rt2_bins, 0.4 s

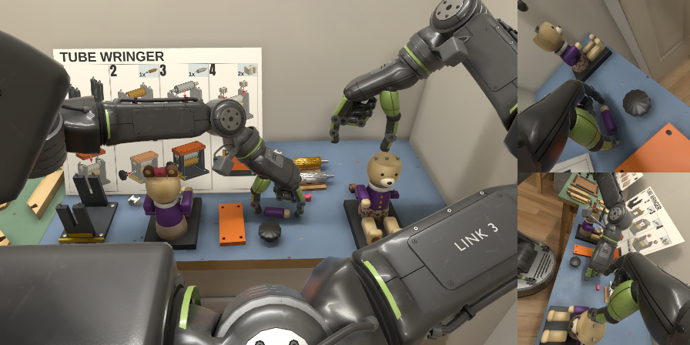R 417 -396 192, -17 6 -98, 31 95 1, 45, tips 15 6 125, 15 88 125, 6 44 74, -10 40 66, -21 39 59. L 434 -264 15, 0 0 -100, 16 99 0, 43, tips 15 -6 124, 15 -86 125, 6 -43 72, -10 -41 62, -22 -40 57. Camera -109 -205 546, 78 -3 -62, -4 -100 0

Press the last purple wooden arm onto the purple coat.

0 128 128 128 128 128 128 136 128 128 128 128 128 128 128 128 128 128 128 128 128 128 128 129 128 131 128 128 128 141 128 128 128 128 128 128 128 128 129 128 128 130 128 128 130
